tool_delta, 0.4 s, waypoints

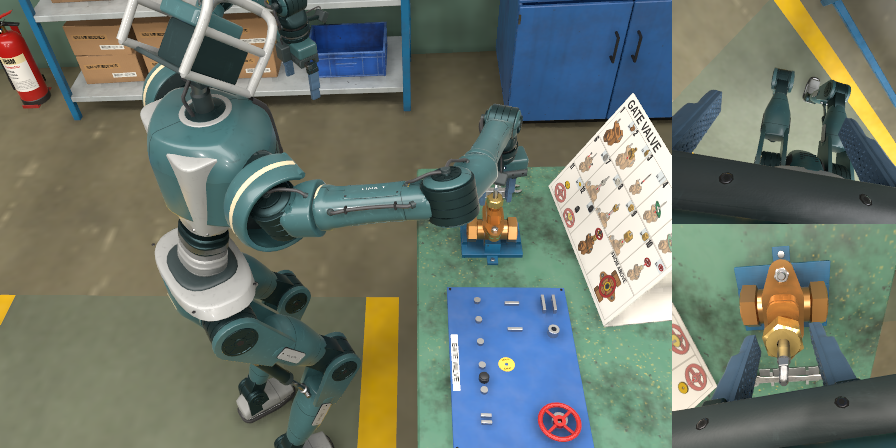R 248 1058 1056, 0 100 0, -100 0 -8, 47. L -165 909 1329, 0 100 0, 53 0 -85, 110. Base. Camera 1196, -7 72 69, 100 9 0

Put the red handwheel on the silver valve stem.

R541498492500500484540 L500500500 B500500500
